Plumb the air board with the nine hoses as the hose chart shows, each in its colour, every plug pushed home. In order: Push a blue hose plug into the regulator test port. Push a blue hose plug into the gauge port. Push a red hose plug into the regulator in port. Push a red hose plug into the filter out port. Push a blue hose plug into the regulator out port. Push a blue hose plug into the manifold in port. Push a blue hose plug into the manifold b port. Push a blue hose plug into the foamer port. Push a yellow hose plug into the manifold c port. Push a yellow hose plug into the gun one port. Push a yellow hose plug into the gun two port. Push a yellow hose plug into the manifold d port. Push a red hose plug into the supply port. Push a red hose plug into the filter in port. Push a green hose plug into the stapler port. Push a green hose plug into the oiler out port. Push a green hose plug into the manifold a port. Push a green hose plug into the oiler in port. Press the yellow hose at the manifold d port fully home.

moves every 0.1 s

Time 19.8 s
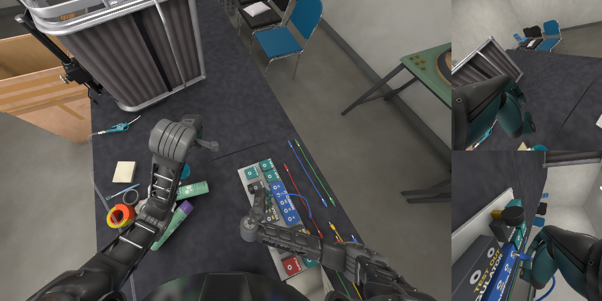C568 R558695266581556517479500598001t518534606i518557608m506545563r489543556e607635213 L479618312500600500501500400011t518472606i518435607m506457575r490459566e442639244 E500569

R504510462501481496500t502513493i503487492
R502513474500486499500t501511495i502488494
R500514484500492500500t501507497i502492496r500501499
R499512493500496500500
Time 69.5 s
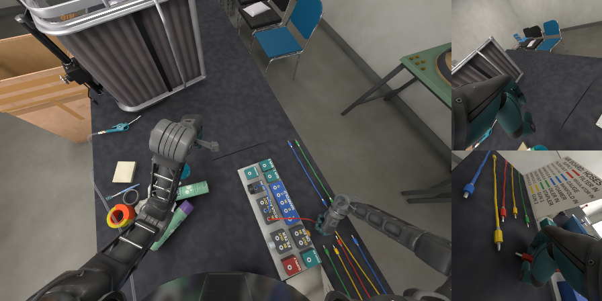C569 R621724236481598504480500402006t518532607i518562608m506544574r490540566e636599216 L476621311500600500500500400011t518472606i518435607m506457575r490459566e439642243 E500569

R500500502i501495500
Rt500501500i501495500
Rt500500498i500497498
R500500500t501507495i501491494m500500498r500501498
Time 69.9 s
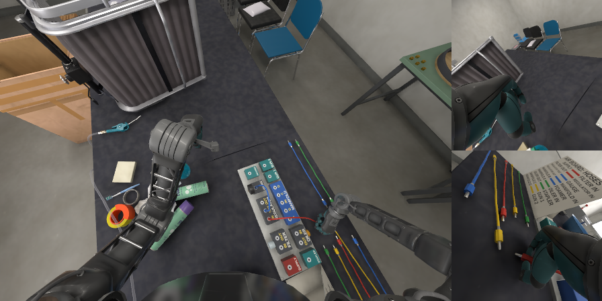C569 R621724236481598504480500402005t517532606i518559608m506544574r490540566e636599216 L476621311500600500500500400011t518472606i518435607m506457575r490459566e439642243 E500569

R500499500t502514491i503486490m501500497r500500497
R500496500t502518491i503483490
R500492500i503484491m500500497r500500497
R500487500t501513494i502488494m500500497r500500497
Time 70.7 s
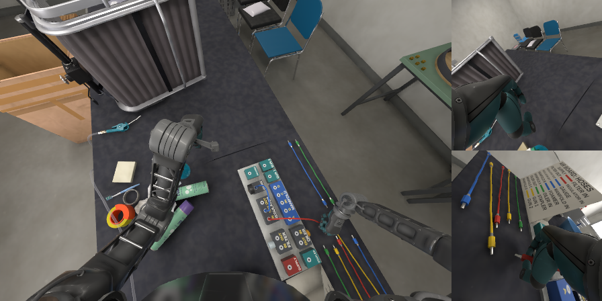C569 R620714236481598504480500402002t517534606i518558608m506544566r490541559e639591215 L476621311500600500500500400011t518472606i518435607m506457575r490459566e439642243 E500569

hold
Rm500500497r500501498
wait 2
Rm500501499r500501499
hold
R499500501
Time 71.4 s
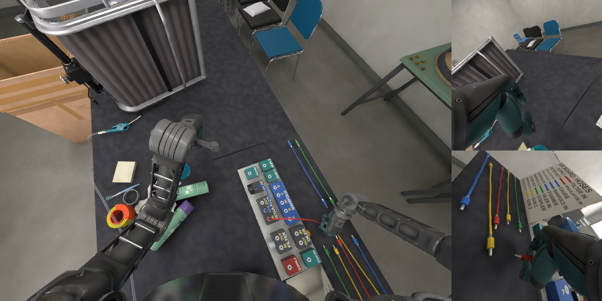C569 R620714236481598504480500402002t517534606i519558608m506544563r490543556e639590215 L476621311500600500500500400011t518472606i518435607m506457575r490459566e439642243 E500569

R497498505500501502500
R494496510501501504500
R489493513502502509500
R483491514503502514500
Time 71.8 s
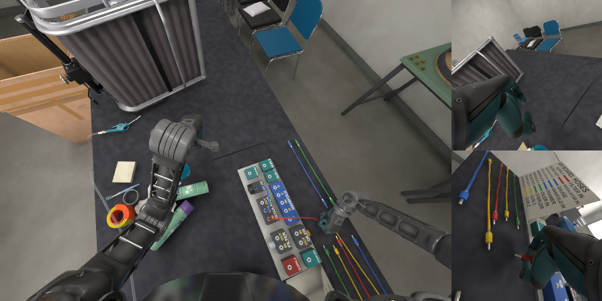C569 R618712239475597506478500402002t517534606i519558608m506545562r490543556e639590215 L476621311500600500500500400011t518472606i518435607m506457575r490459566e439642243 E500569

R475489512505502519500
R467488509506503523500
R459487502506503524500
R455488493506503524500t501509495i502490494
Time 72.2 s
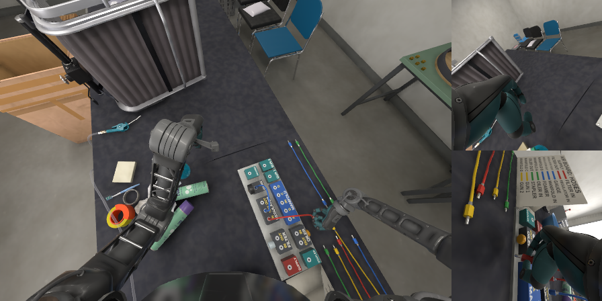C569 R604707243448584513475500403002t517534606i519558608m506545562r490543556e639590214 L476621311500600500500500400011t518472606i518435607m506457575r490459566e439642243 E500569

R453489485506503521500t500508496i501491495
R454491479506503519500i501490494
R454492475505502517500t500507496i501492495
R454494472505502516500i502491495
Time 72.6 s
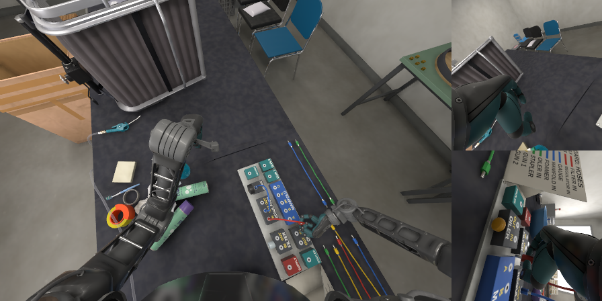C569 R584702235428566522471500404002t517534606i518558608m506545562r490543556e640590212 L476621311500600500500500400011t518472606i518435607m506457575r490459566e439642243 E500569

R454497472504502514500i502492496
R456500472503503511500
R461503476502502506500e497510497
R468505479501501502500
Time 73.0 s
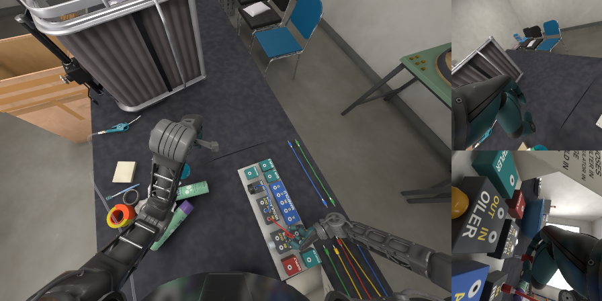C569 R566702224420553527468500405002t517534606i519558608m506545562r490543556e639593209 L476621311500600500500500400011t518472606i518435607m506457575r490459566e439642243 E500569

R478508487500501500500i501491494
R486509492t501506497i501492495
R494507497
hold
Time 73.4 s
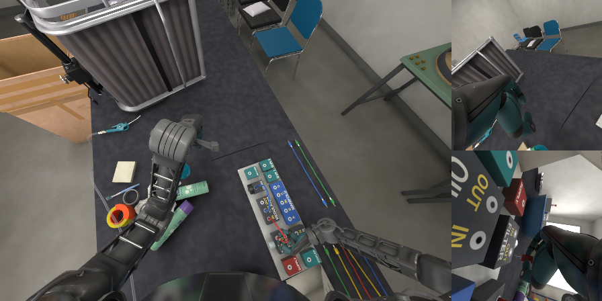C568 R562702222420553528467500406002t517534606i519558608m506545562r490543556e641595210 L479618312500600500501500400011t518472606i518435607m506457575r490459566e442639244 E500569

hold
hold
hold
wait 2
R501503498
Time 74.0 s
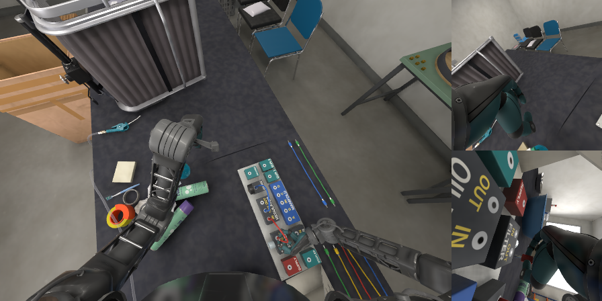C568 R563702222420553528467500405002t517534606i519558608m506545562r490543556e641595210 L479618312500600500501500400011t518472606i518435607m506457575r490459566e442639244 E500569

R502506496
R502507496
R500505498
R500504501
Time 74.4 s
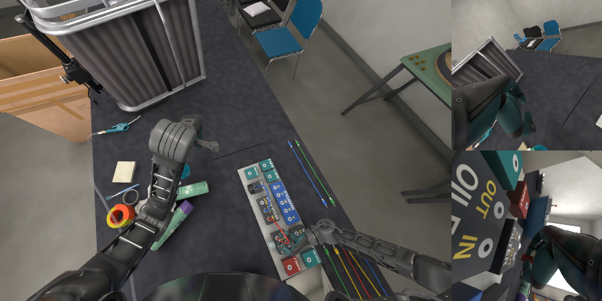C568 R563705221420553528467500405002t517534606i519558608m506545562r490543556e640596209 L479618312500600500501500400011t518472606i518435607m506457575r490459566e442639244 E500569

R499504501
R499504501
R499505500
hold
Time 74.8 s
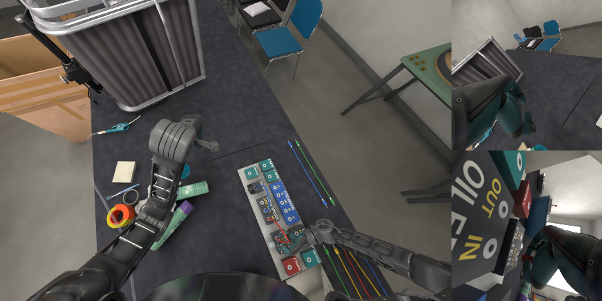C568 R563706221420553527467500405002t517534606i519558608m506545562r490543556e639598209 L479618312500600500501500400011t518472606i518435607m506457575r490459566e442639244 E500569

Rt501508496i501490494
Rt502510495i502489493
Rt502512494i502487492
Rt502514493i502485491
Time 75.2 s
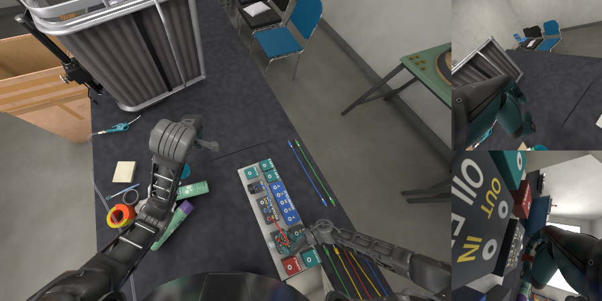C569 R563706221420553527467499405002t516534606i521558608m506545562r490543556e639598209 L479618312500600500501500400011t518472606i518435607m506457575r490459566e442639244 E500569

Rt503515491i500484489
Rt503516491i502483489
Rt504516491
hold
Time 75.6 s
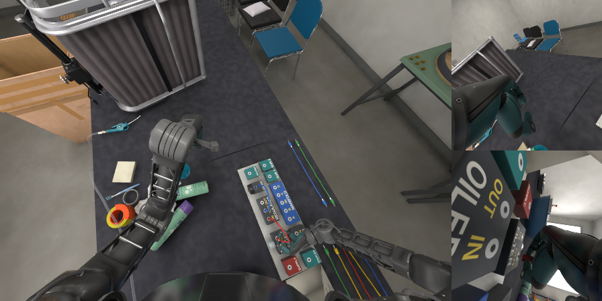C568 R563706221420553528467500405002t516534606i519558607m506545562r490543556e639598209 L479618312500600500501500400011t518472606i518435607m506457575r490459566e442639244 E500569

hold
hold
R501502500
R502504501
R503507501
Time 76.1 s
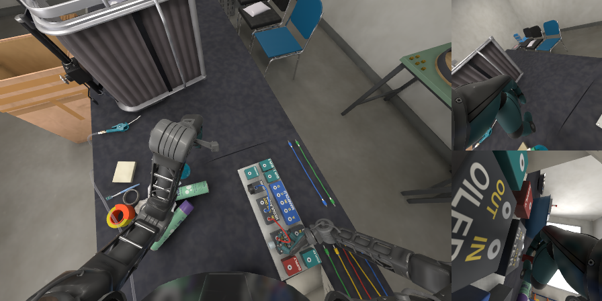C568 R563707221420553527467500405002t516534606i519558608m506545562r490543556e639598209 L479618312500600500501500400011t518472606i518435607m506457575r490459566e442639244 E500569

R504509501
R504510501
R503510502
R502507501t504518490i504482489
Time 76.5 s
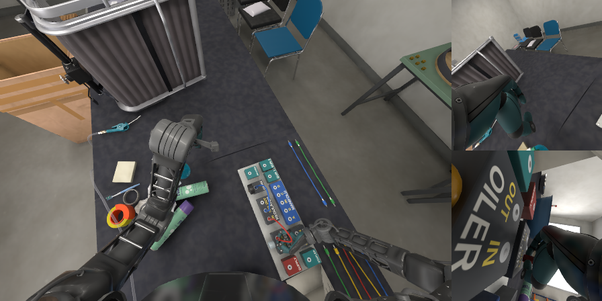C568 R561711219419553527467499406002t516535605i518558608m506545562r490543556e635603207 L477620311500600500500500400011t518472606i518435607m506457575r490459566e440641242 E500569

hold
R503505501
hold
R503505502
R503505503
R502505502
R501505502
R501504501
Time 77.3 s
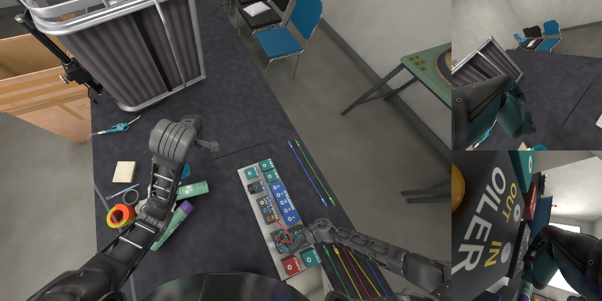C568 R564709221420553527467499405001t515535605i518558608m506545562r490543556e638601209 L479618312500600500501500400011t518472606i518435607m506457575r490459566e442639243 E500569

R502504500
R501501500
R499498501
hold
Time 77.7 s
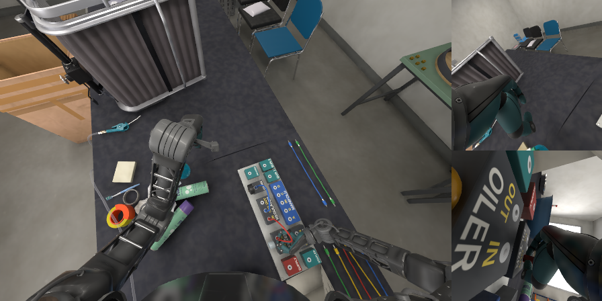C568 R564709221420553527467499405002t515535606i518558608m506545562r490543556e638600209 L479618312500600500501500400011t518472606i518435607m506457575r490459566e442639244 E500569

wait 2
R500499501
Rt502514493i503486492
Rt501505498i501495498
Rt500499500i500501500
Rt500496500i500503500
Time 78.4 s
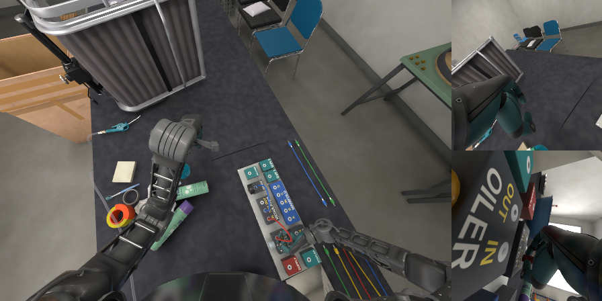C569 R564709221420553528467500405003t516534606i518559609m506545562r490543556e638600209 L479618312500600500501500400011t518472606i518435607m506457575r490459566e442639244 E500569

Rt499495500i499505499
R499500501t500492502i499508499m500499505r500498504
Rt501497500i499507499m500499506r500499505
Ri500503500m500501507r500499506
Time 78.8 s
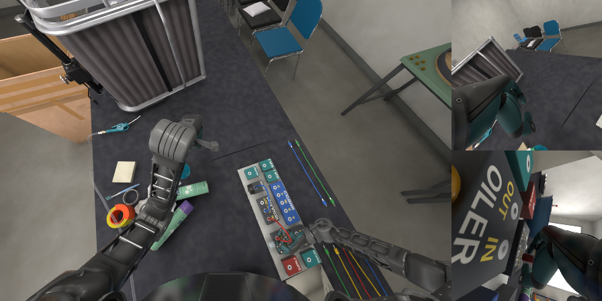C568 R564709222420553528467500405013t516527607i517567608m506544567r490542559e638600209 L479618312500600500501500400011t518472606i518435607m506457575r490459566e442639244 E500569

Ri500499500m500500506r500499507
Rm500500505r500499508
Rm500499504r500499508
hold
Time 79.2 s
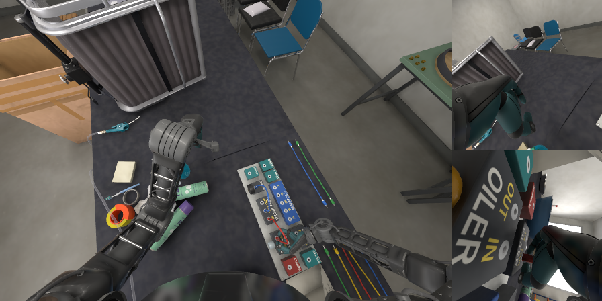C568 R564709222420553527467500405011t517528606i517566608m506544573r490540567e638600209 L479618312500600500501500400011t518472606i518435607m506457575r490459566e442639243 E500569

Rr500500504
hold
R499500499
R504496497r500501501
R510493496
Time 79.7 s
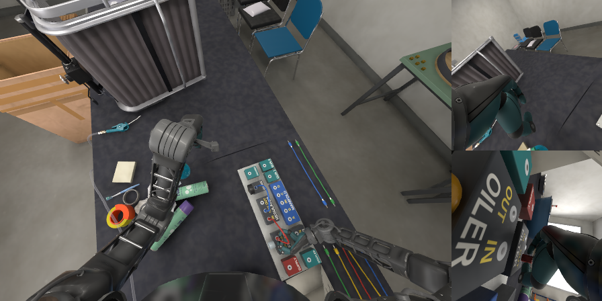C568 R565708221420553527467500405011t517528606i517566608m506543574r490540569e639599209 L479618312500600500501500400011t518472606i518435607m506457575r490459566e442639243 E500569

R519492504499500497500r500500499
R527494517498501494500r500500498
R528496536497506491500r500500497
R525499547495512489500
